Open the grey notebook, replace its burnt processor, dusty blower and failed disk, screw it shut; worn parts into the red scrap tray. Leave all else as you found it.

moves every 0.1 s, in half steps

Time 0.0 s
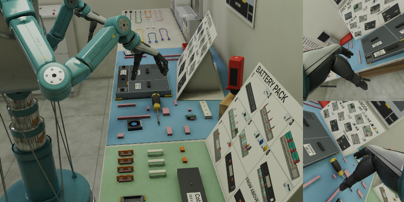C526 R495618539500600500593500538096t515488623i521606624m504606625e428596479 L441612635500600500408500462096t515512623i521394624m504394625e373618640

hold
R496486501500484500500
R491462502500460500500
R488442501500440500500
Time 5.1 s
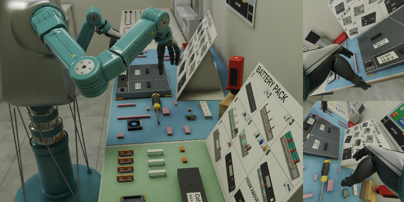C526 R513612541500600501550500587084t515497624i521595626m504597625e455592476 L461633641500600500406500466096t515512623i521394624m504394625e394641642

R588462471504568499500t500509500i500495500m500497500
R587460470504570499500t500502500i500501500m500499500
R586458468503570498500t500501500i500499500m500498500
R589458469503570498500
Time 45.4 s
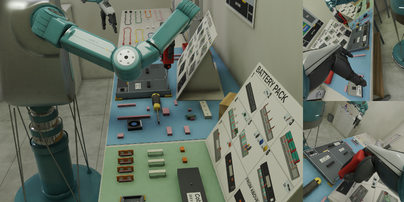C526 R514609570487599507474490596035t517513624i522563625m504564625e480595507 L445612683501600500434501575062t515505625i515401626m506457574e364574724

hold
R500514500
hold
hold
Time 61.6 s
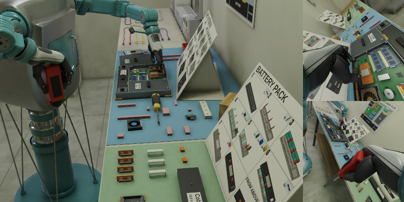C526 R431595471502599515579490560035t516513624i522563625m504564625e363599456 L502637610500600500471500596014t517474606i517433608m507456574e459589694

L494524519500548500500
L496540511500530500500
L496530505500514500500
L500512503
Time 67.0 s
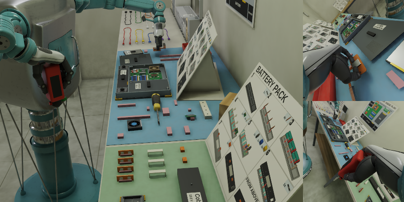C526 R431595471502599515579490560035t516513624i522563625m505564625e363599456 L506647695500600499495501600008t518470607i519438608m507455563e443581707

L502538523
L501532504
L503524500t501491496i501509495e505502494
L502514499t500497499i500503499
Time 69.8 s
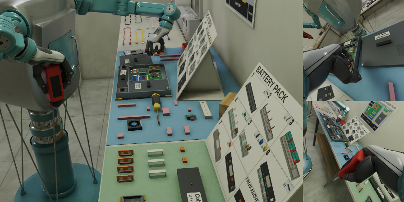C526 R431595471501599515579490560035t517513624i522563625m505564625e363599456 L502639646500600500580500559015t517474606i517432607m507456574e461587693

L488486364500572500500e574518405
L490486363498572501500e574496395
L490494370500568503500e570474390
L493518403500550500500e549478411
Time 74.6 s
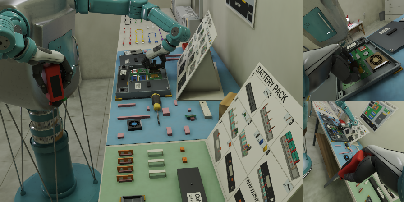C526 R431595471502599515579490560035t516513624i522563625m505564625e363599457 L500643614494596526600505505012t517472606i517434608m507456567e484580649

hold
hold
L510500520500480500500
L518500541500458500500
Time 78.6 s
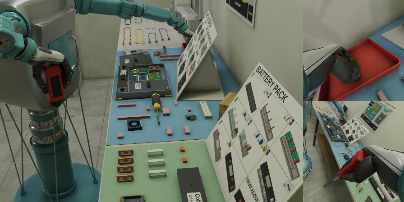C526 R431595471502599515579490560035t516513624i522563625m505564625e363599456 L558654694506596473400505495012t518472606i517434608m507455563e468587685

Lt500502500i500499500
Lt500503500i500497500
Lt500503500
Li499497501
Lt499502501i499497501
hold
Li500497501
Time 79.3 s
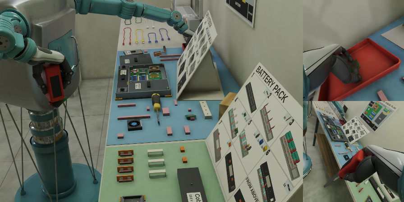C526 R431595471502599515579490560035t516513624i522563625m505564625e363599456 L558654694506596473400505495017t517475606i517431608m507455563e468587685

hold
hold
L501482502
L501458502
L500438500i500501500m500501503
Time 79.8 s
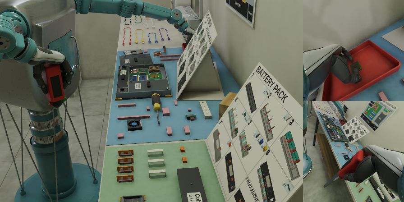C526 R432595471501599515579490560035t516513624i522563625m505564625e363599456 L558652694506596474400504495018t517476606i517429609m507455563e467585687

L497436500t500499500i500502499m500501506
L498458501
Lm500500506
L502500499500500500500m499500506
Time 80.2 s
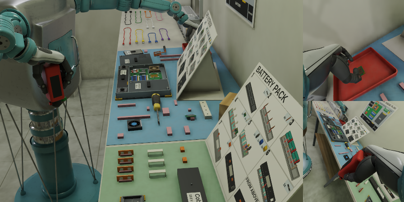C526 R431595471502599515579490560035t516513624i522563625m505564625e363599456 L558642695505596474400504495016t517475606i517431608m507456569e464579692

hold
hold
Lm500500501 B501496500
B505485500
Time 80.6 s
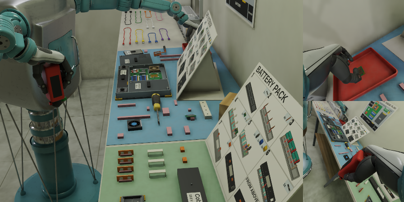C526 R431595471502599515579490560035t516513624i522563625m505564625e363599456 L558642694506596474400505495016t517475606i517431608m506456574e464579691

B508475499
B508474499
B505484499
hold
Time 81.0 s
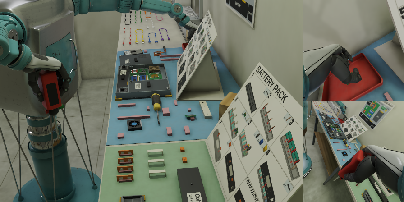C526 R432596459502599515579489560035t516513624i522563625m505564625e364599446 L559641682506596474400505495016t517475606i517431608m506456574e465579681

L499504508
hold
hold
hold
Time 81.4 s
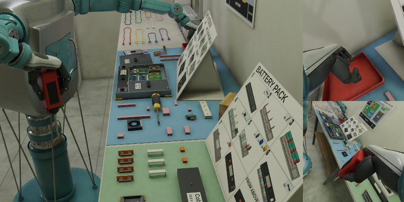C526 R432595461502599515579490560035t516513624i522563625m505564625e364599446 L559642684506596474400505495016t517475606i517431608m506456574e465579681

hold
hold
hold
L478484487t500499500i500501500
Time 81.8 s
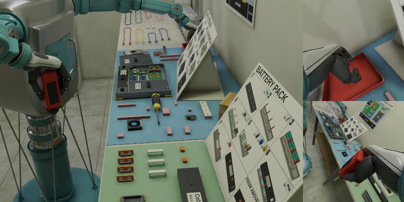C526 R432595461502599515579490560035t516513624i522563625m505564625e364599446 L559642684506596474400505495016t517475606i517431608m506456574e465579681

L456470471
L436458461
L423450447498500501500
L416446435497498502500
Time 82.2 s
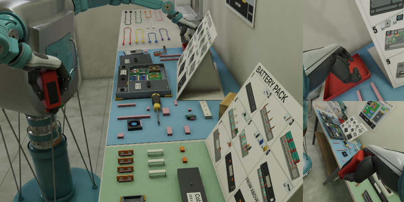C526 R432595461502599515579490560035t516513624i522563625m505564625e364599446 L547634676506596474400505495015t517474606i517431608m506456574e450571694

L417448422
L425456409
L439468396497500502500
L452480386
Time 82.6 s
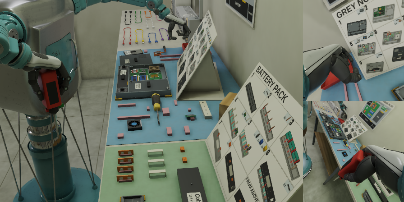C526 R432595461502599515579490560035t516513624i522563625m505564625e364599446 L531625658506596473400504493015t517474606i517432608m506456574e439569700

L466490378497498502500
L474496375
L478496374497500502500e560488470
L478496374497500502500
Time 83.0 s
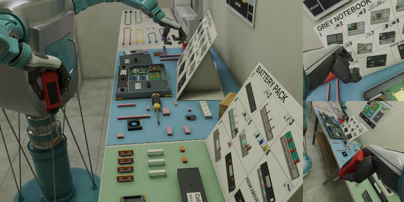C526 R432595461501599515579490560035t516513624i522563625m505564625e364599446 L525623632505596471400503493015t517474606i517432608m506456574e447568696

L479494371498498501500
L479496368498498501500
L483494370497498502500e584488425
L483494373e581486415
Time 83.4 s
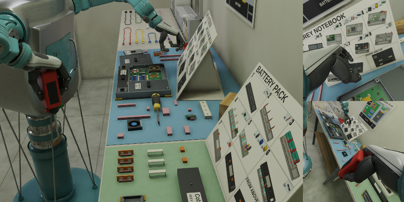C526 R432595461501599515579490560035t516513624i522563625m505564625e364599446 L521622608505595470400502491015t517474606i517432608m506456574e464566683

L481494374497498500500e575490409
L479496371497498500500e571494397
L480498373e561498392
L481498372498498501500e553500383
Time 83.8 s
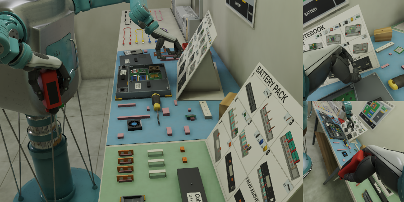C526 R432595461501599515579490560035t516513624i522563625m505564625e364599446 L516621577505595469401502490015t517474606i517432608m506456574e479565662

L486502371e543504380
L494506372497498500500e532508379
L512518376e519516378
L530530380497500500500e509524381
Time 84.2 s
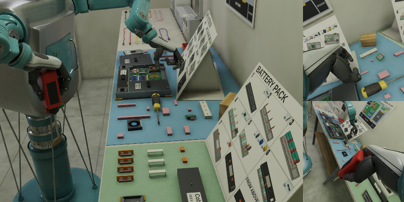C526 R432595461501599515579490560035t516513624i522563625m505564625e364599446 L515623550504595468401501488015t517474606i517432608m506456574e485566636

L546542388497500500500e498532387
L558550397e489540391
L564554405497500500500e479544391
L558558417e469550396
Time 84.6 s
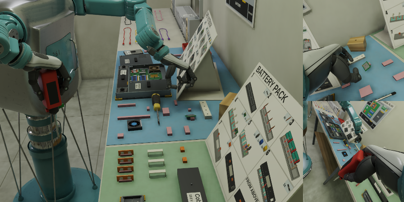C526 R432595461501599515579490560035t516513624i522563625m505564625e364599446 L524631530504594467401500488015t517474606i517432608m506456574e483574611

L542558443e468558424
L524554472498498497500e473558458
L512534493e485536484
L507512502499500498500
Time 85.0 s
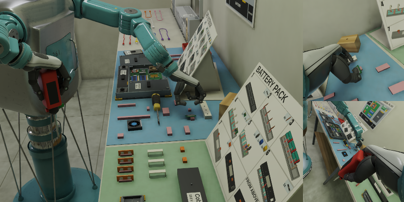C526 R432595461502599515579490560035t516513624i522563625m505564625e364599446 L531643519504594466401499487015t517474606i517432608m506456574e477584599

hold
hold
hold
hold
L500502500
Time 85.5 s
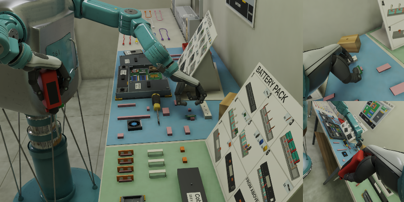C526 R432595461502599515579490560035t516513624i522563625m505564625e364599446 L532643519504594466401500488015t517474606i517432608m506456574e477584600

L500518503503496498500
L499534506505494496500e488532491
L499540506505494496500
L498538504503494498500
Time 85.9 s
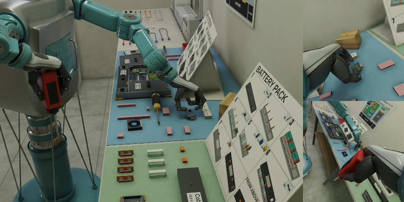C526 R432595461501599515579490560035t516513624i522563625m505564625e364599446 L532650520507595469401502484015t517474606i517432608m506456574e476589598

L500528500
L500520497
L502516496
L502514496
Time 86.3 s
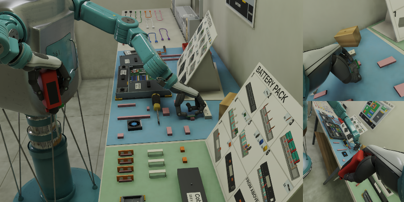C526 R432595461502599515579490560035t516513624i522563625m505564625e364599446 L532654520508595469401502483015t517474606i517431608m506456574e473592596

L500508497
hold
Li500501499
Lt501498501i501503500
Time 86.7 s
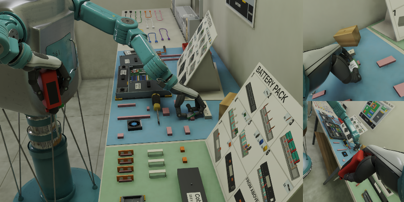C526 R432595461502599515579490560035t516513624i522563625m505564625e364599446 L532655520508595469401503483014t517474606i517432608m506456574e473592595

Lt501496501i501505500
Lt501496500
Lt500500499i500501499
Lt500498498i500502498m500500499
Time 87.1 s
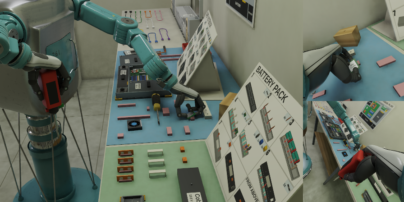C526 R432595461502599515579490560035t516513624i522563625m505564625e364599446 L532654520508595469401503483012t517473606i518435608m506456574e473592595

Lt500496498i500504497m500500497
Lt500495499m500500497
Lt501494498i501506498m500500497
Lm500500497
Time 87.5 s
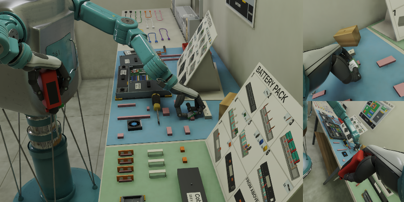C526 R432595461502599515579490560035t516513624i522563625m505564625e364599446 L532655520508595469401502483010t518472606i518437607m506456569e473592595

Lm500500497
Lt500494498i501505498m500500497
Lm500500497
Lt500494498m500500497
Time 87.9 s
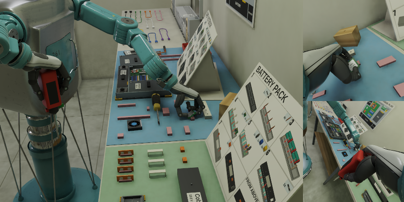C526 R432595461502599515579490560035t516513624i522563625m505564625e364599446 L532654520508595469401502483008t518470606i518439607m506455565e473592595

L502498499m500500497
L502496499
L502492499
L500486500t499497498i500501500
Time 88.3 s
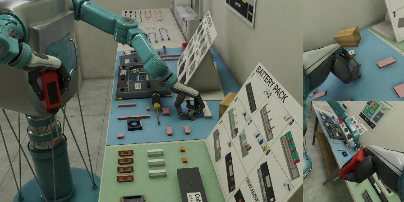C526 R432595461502599515579490560035t516513624i522563625m505564625e364599446 L532653520508595469401503483006t519469606i519441606m506455563e473592595

L498476501
L498464501t499496499i500502501
L500458503t500497499
L498460501t500499500i500501500m500500501
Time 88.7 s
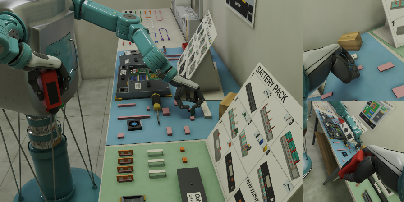C526 R432595461502599515579490560035t516513624i522563625m505564625e364599446 L532646520508595469402503483001t518465605i518442607m506455563e475589597

Rt504544486i498472487 L498476501t500500502i500501501m500501512
L500502500t500497502i500504501
hold
Lt500496500i501505500
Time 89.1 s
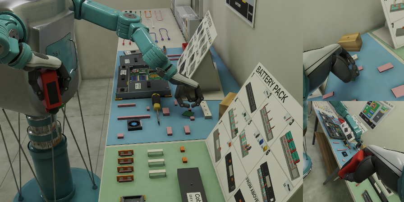C526 R432595461502599515579490560035t516513624i521564625m505564625e364599446 L532645520508595469401503483000t518462607i519445608m506457574e476588598

Lt500497500i501504500
Lt500496500
Lt500501500i500497500
Lt500507499i499491499
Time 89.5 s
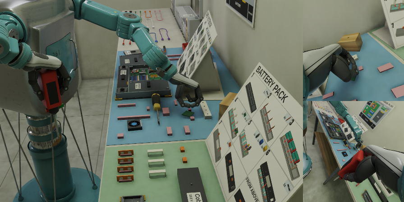C526 R432595461502599515579490560035t516513624i521564625m505564625e364599446 L532645520508595469401503483000t518461607i519446608m506456575e476588598

Lt499512500i498486499
Lt499512502i498488500
Lt500508502
Lt500503499
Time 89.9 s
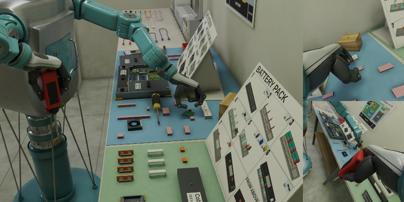C526 R432595461502599515579490560035t516513624i521564625m505564625e364599446 L532645520508595469401503483014t517474608i517432608m506456575e476588598

hold
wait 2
L500504503
L500510503
L500510503502500499500
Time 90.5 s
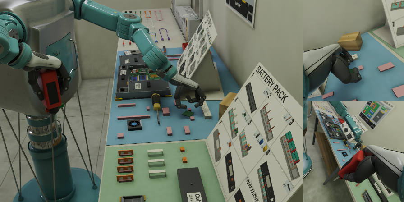C526 R432595461502599515579490560035t516513624i521564625m505564625e364599446 L532646520508595469402503483014t517474606i517432608m506456575e476588598

hold
hold
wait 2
L503494518512500503500t499504501i499496500
L506488535523502508500t498510501i499491500
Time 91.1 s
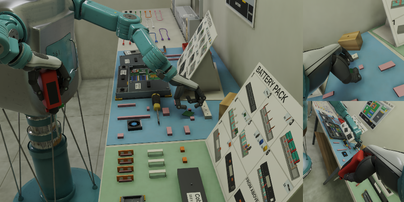C526 R432595461502599515579490560035t516513624i521564625m505564625e364599446 L532646522508596473401503483016t517474606i517431608m506456575e475588598

L506484545529502508500
L508486547530502507500
L507488542528502507500t500502500
L505488534525502506500
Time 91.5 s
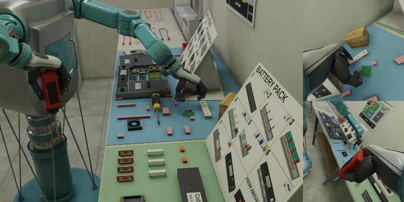C526 R432595461502599515579490560035t516513624i521564625m505564625e364599446 L533644532502600493401501485028t515483607i516423608m506456575e476584598

L503492520515500504500
Rt503544486 L500498507
L498500501
hold
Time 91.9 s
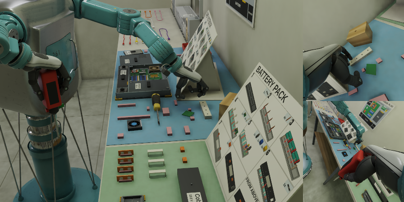C526 R432595461502599515579490560035t516513624i521563625m505564625e364599446 L534643535501600500401500485029t516483607i516423608m506456575e476583597

hold
hold
L497508492500522500500t501499499
L494518485500544500500
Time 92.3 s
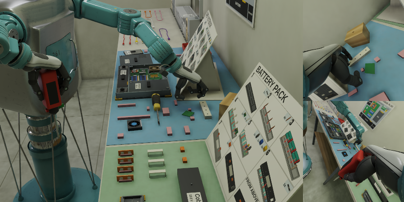C526 R432595461502599515579490560035t516513624i521563625m505564625e364599446 L533644533501600500400501496028t516483607i516423608m506456575e477584598

L491524482500556500500e514506535
L490522477500560500500
L489520476500560500500t499500500
L487522480498554501500
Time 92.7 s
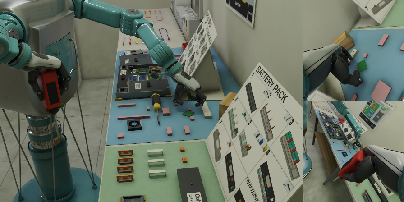C526 R432595461502599515579490560035t516513624i521563625m505564625e364599446 L531649529501600500407500537027t516482606i516423608m506456575e479586604

L491522484498542501500
L494524489500528500500
L498524494500514500500
L499524498
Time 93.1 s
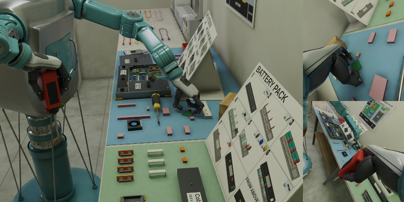C526 R432595461502599515579490560035t516513624i521563625m505564625e364599446 L530653527500600500415500553027t516482606i516423608m506456575e478589605

L498520501
L500516500
L500508500500500500500
L500504500
hold
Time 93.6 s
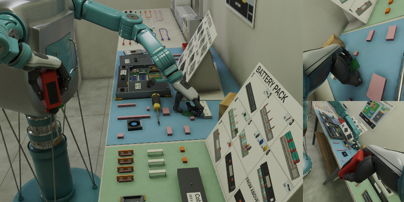C526 R432595461502599515579490560035t516513624i521563625m505564625e364599446 L530656527500600500415500553027t516482606i516424607m506456575e478590604

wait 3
Lt501498500i500503500
Lt501495500i500505500
L498502501
Li500505501
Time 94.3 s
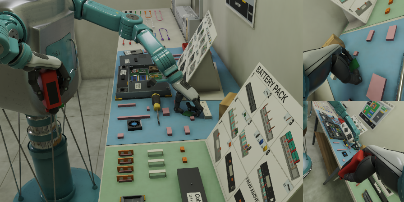C526 R432595461502599515579490560035t516513624i521563625m505564625e364599446 L530656527500600500415500553021t517478606i517428607m506456575e478590604

Rt502544486 Li500504501
Lt500499500i500504500
Lt499504500i500505500
Lt500500499i500501500m500500499
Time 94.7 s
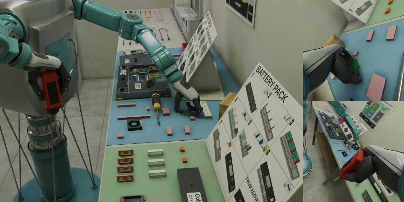C526 R432595461502599515579490560035t515513624i521563625m505564625e364599446 L530656527500600500415500553020t516479606i517432607m506456575e478590604

Lt500497499i500502499m500500497
hold
L500502500t500496500i500503499m500500497
Lm500500497
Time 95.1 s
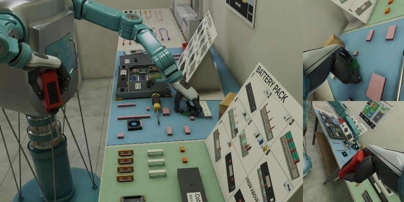C526 R432595461502599515579490560035t515513624i521563625m505564625e364599446 L530656527500600500415500553018t517477606i517432607m506456571e478590604

Lm500500497
Lm500500497
hold
Lt500498499m500500497
L500500500
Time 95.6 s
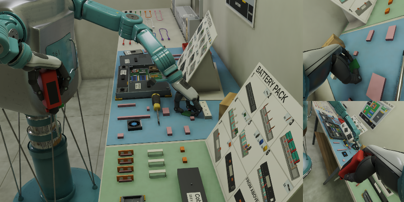C526 R432595461502599515579490560035t515513624i521563625m505564625e364599446 L529656527500600500415500553017t516476606i517432607m506456568e478590604

L501498502
L503492500
L503484500
L502476499
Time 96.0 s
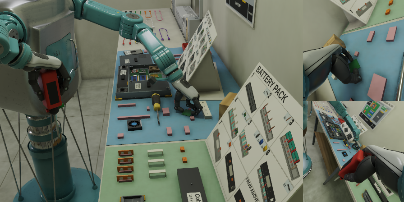C526 R432595461502599515579490560035t515513624i521563625m505564625e364599446 L530655527500600500415500553017t517476606i517432607m506456566e478590604

L500470500
L500474500
hold
hold
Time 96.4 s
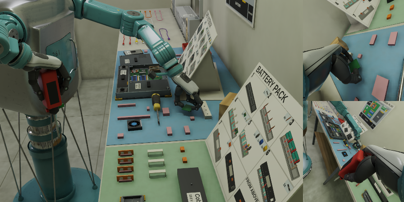C526 R432595461502599515579490560035t515513624i521563625m505564625e364599446 L530650527500600500415500553017t517476606i517432607m506456566e479587606

Lt500498499i501504499m500499498
hold
hold
L479486508498512501500
Rt504544486 L459474516498524501500
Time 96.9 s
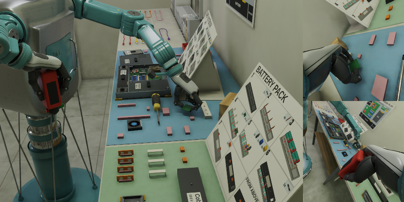C526 R432595461502599515579490560035t515513624i521563625m505564625e364599446 L529650527500600500416500554017t517476607i518431608m506455564e480587608

L448476524495530504500
L441490524493532508500e513496568
L441498524492532509500e511498564
L441500524492534509500
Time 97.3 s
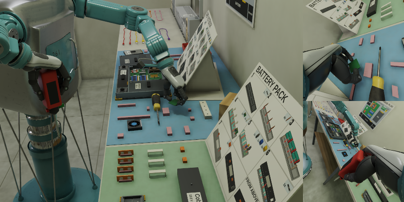C526 R432595461502599515579490560035t515513624i521563625m505564625e364599446 L517645532496600496431501573017t517476607i518431608m506455564e483586622

L442500526493534510500
L444498525494534512500
L444500525494534512500
L444500525494534512500
